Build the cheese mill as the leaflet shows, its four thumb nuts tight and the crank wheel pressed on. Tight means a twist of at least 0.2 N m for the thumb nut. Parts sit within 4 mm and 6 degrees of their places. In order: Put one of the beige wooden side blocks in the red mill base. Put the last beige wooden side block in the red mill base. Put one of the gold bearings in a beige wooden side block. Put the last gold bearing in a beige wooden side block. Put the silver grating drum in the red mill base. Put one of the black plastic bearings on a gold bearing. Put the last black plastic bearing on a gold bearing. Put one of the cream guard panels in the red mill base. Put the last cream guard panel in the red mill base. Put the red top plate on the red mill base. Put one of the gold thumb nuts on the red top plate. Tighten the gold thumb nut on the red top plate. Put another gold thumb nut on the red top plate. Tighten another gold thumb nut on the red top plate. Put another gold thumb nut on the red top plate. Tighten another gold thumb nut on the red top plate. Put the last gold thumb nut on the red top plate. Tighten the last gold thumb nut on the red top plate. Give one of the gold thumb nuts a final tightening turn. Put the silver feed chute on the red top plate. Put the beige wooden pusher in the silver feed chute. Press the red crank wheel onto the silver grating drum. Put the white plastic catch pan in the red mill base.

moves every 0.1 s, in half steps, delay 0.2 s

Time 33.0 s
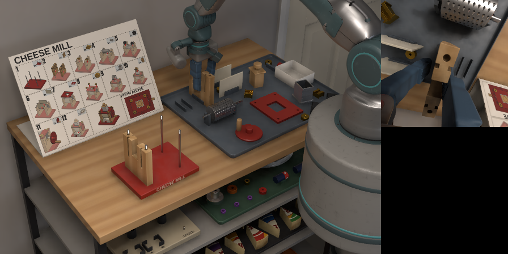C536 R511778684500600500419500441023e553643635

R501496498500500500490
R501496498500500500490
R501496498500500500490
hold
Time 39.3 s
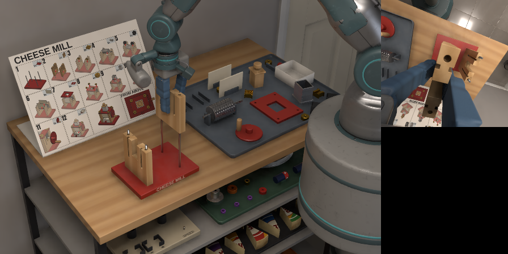C536 R488743602500600500421500438019e549606584

R504508501
R504508501
R503508500
R504508498
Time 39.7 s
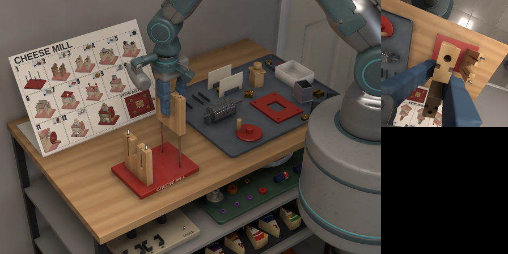C536 R488745602500600500421500439019e547608584

R504508498
R504508498
R503508500
R503508500
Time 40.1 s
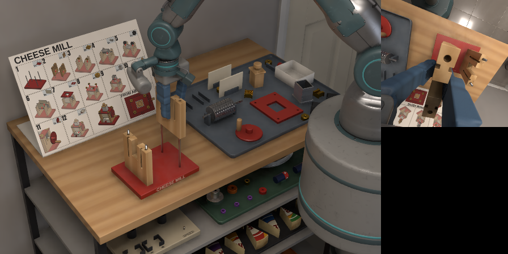C536 R488747602500600500421500438019e546609584

R503508500
R503506500
R503508500
R503508500
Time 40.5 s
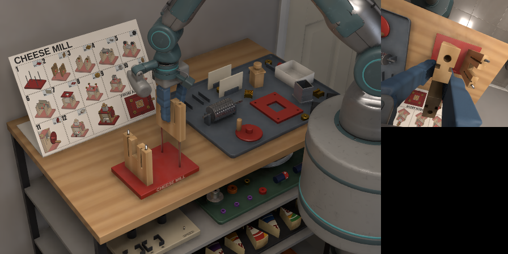C536 R488750602500600500421500438019e545610585

R503508500
R503508500
R503508500
R501508498
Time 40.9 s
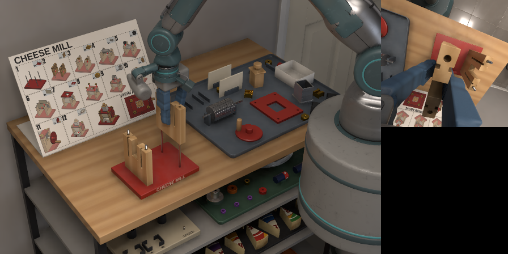C536 R488752602500600500421500438019e543612585

R501508498
R503508500
R504508498
R504510498
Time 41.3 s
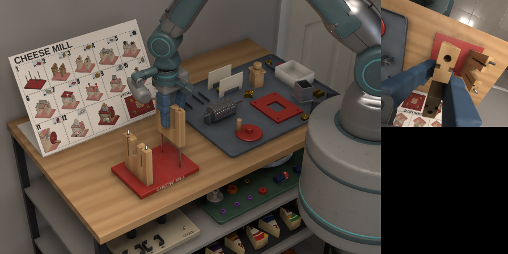C536 R488755602500600500421500438019e542613586

R504510498
R503508500
R503508500
R503508500
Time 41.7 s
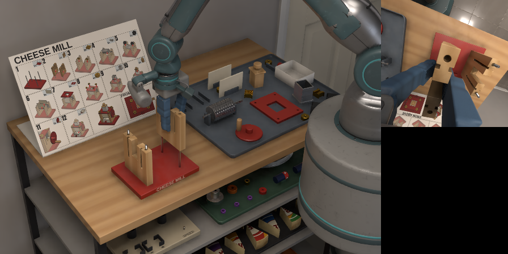C536 R488758602500600500421500438019e541615586

R503508500
R503508500
R503508500
R503508500
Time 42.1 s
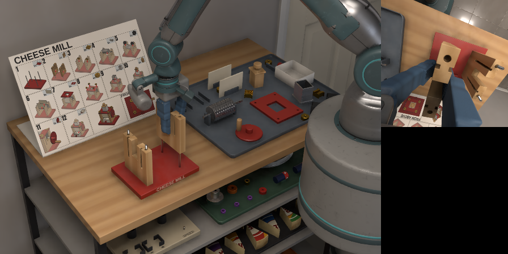C536 R488760602500600500421500438019e539616586

R503508500
R503508500
R503508500
R504508498
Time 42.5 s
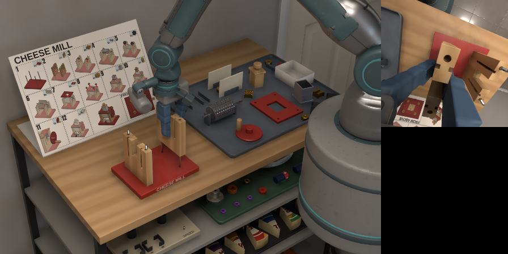C536 R488763602500600500421500438019e538618587

R504508498
R504508498
R503508500
R503508500
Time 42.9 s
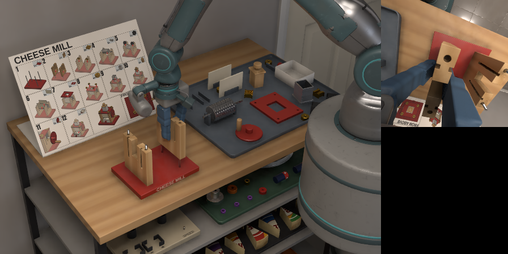C536 R488765602500600500421500438019e537620587

R503508500
R503508500
R503508500
R503508500
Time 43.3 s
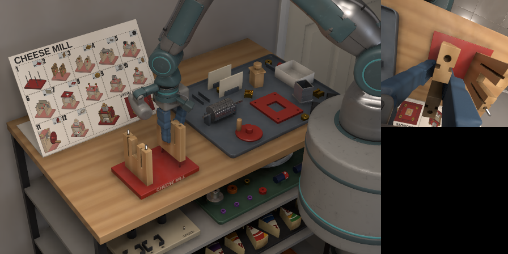C536 R488768602500600500421500438019e536621587

R503508500
R503508500
R503508500
R504508498
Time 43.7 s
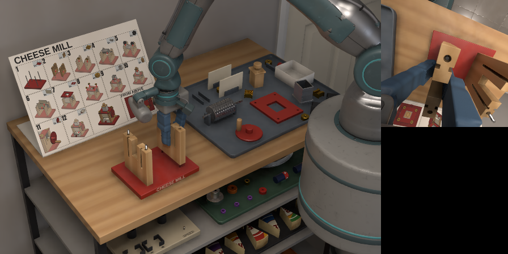C536 R488770602500600500421500438019e534623588

R504506498
R504504498
R503506500
R503506500
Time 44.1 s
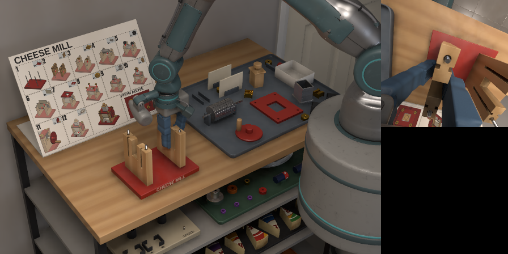C536 R488772602500600500421500438019e534624588

R503506500
R503504500
R502506501
R502506501
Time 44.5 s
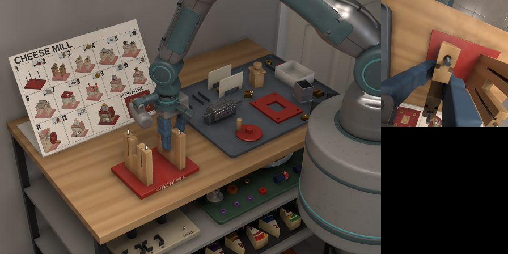C536 R488774602500600500421500438019e533626588

R503496500
hold
hold
hold
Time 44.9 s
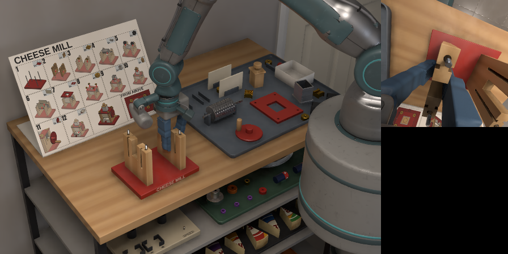C536 R488774602500600500421500438019e533626589

hold
hold
R503496500500500500515
R503498500
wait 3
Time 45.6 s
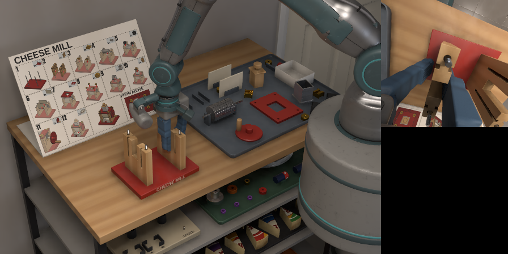C536 R488774602500600500421500438035e532626589

R501494498
R500492497
R498484496
R500472497
R503454500
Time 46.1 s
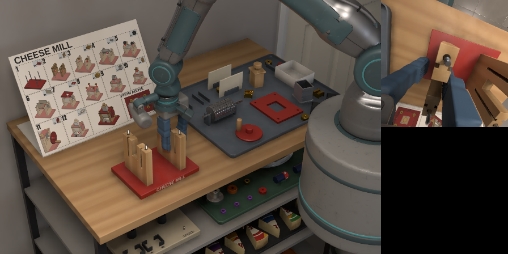C536 R488774602500600500421500438034e533625588

R503438500
R503428500
R504424498
R503432500
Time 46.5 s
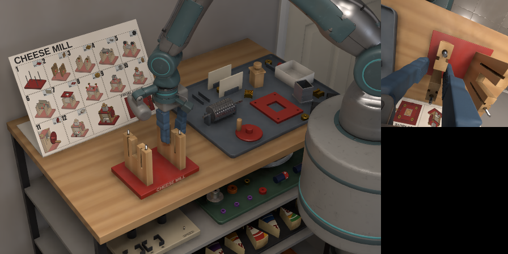C536 R488764601500600500421500438034e538618586

R503446502
R503466502
hold
hold
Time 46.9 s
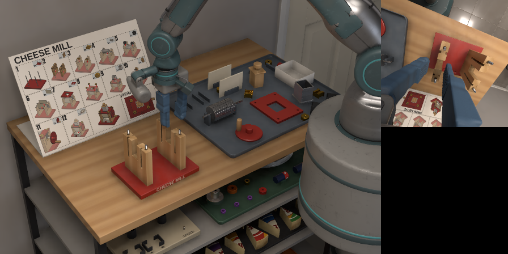C536 R488751602500600500421500438034e544611585

hold
hold
R512492514
R523488533500502500500
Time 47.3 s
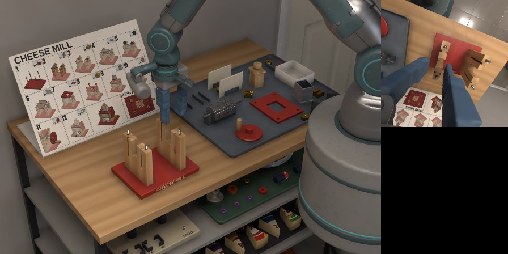C536 R488751602500600500421500438034e544611585

R536486554500506500500
R548490568500510500500
R555496574500518500500
R558504574500524500500
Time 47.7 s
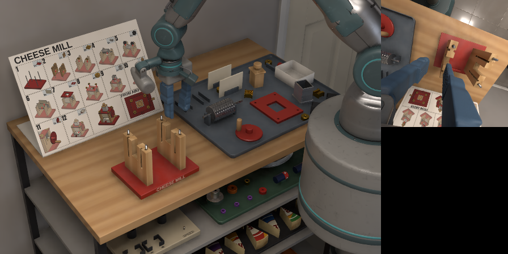C536 R493749610500600500419500441034e548609590

R559510573502528501500
R558510574503528499500
R557510571501528498500
R554510569501528498500
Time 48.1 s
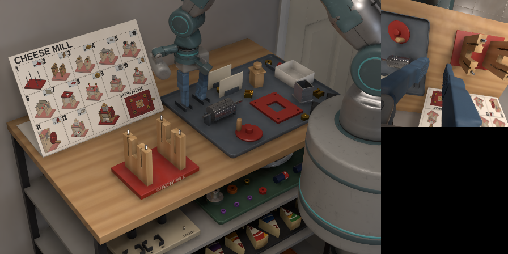C536 R504750625500600499410499456034e553608600

R554512569502528501500
R556512570502528501500
R554510572502528501500
R552508574502528499500
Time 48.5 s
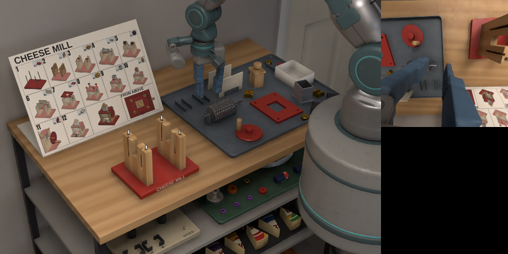C536 R515753640500600499403500475034e558610609

R553508577500528498500
R556508578500528500500
R558508577502528500500
R558508574502528500500
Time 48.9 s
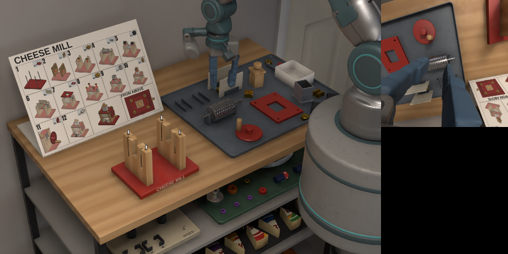C536 R526756656500600499400500495034e564612619

R554514573502524498500
R550518574502518498500
R545522575502510500500
R543524573
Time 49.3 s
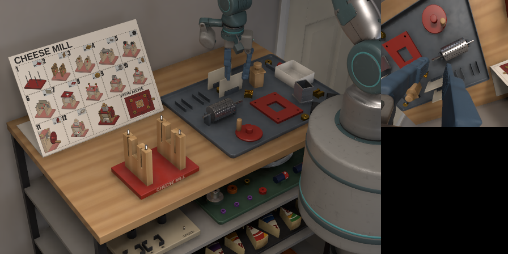C536 R537759672500600499401500513034e570617629

R542526572
R540530568
R525536542
R510538513
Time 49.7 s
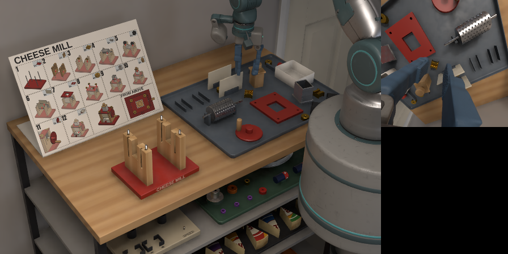C536 R546764688500600499401500516034e575625639

R501522496
R499506496
hold
hold
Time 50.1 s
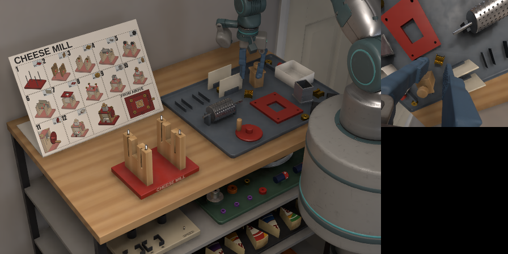C536 R548771692500600500401500516034e574629641

hold
hold
R497498496
hold
hold
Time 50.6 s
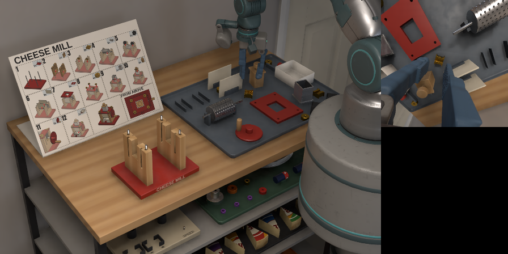C536 R548771691500600500401500516034e574629641

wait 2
R502500498
R502506498
R502510498
R502510498
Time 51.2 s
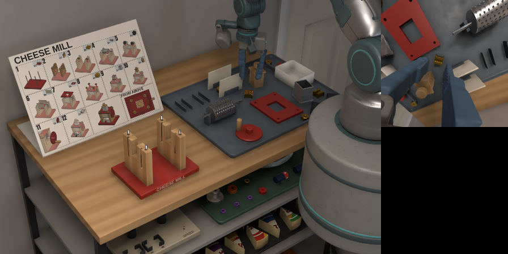C536 R548772691500600500401500516034e574629642

R504508497
R504508497
R502510498
R502510498
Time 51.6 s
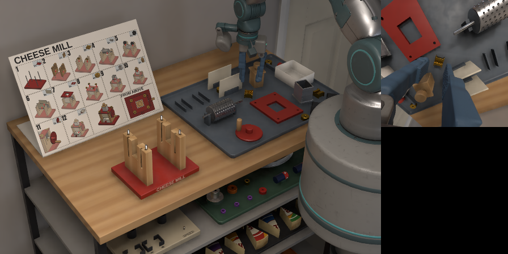C536 R549774691500600500401500516034e574631642

R501510496
R501508496
R500508498
R500510498
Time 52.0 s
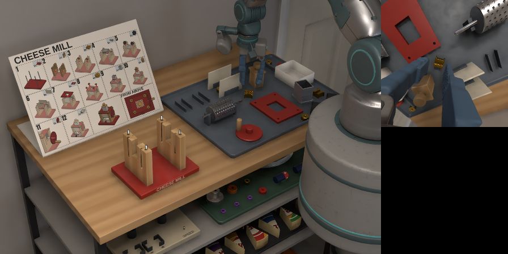C536 R549777691500600500401500516034e573633643

R500510498
R502510498
R502510498
R502510498
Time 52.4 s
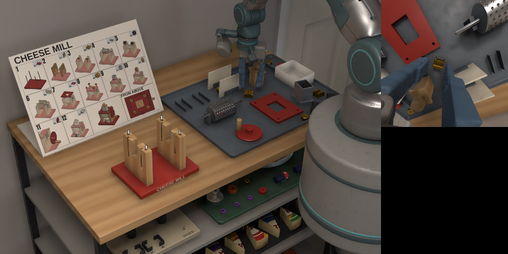C536 R549779691500600500401500516034e573635644

R500510498
R500508498
R500508498
R500508498
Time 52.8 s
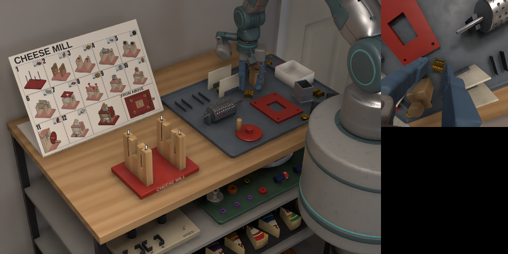C536 R549782691500600500401500516034e572637645

R502510498
R502508498
R502508500
R500508500
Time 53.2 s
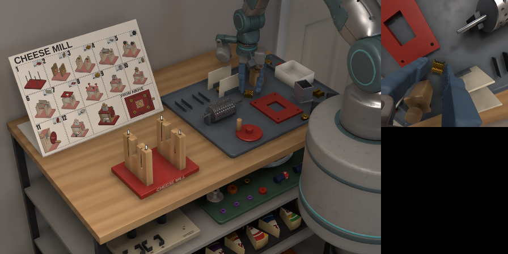C536 R549784691500600500401500516034e572639646

R502510498
R502510498
R501510496
R502506498
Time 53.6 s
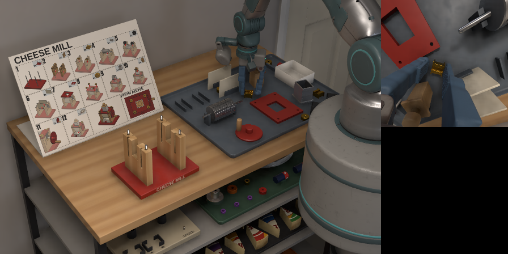C536 R549787691500600500401500516034e572640647

R500504498
R500502498
R499502496
R502502498
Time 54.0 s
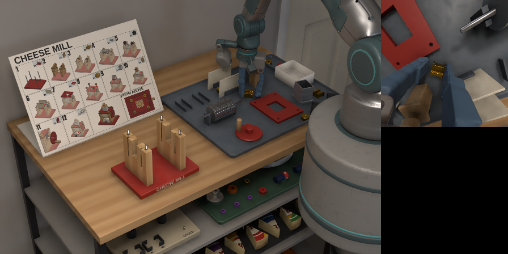C536 R549788691500600500401500516034e571642647

R502504498
R502504498
R500504498
R500504498
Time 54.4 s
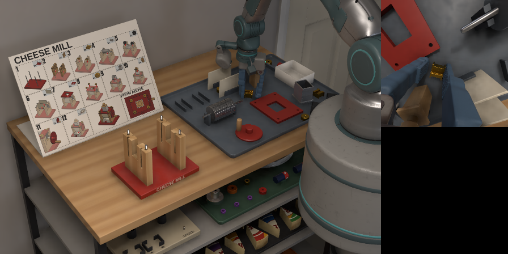C536 R549789691500600500401500516034e571643648

R500498498
hold
hold
hold
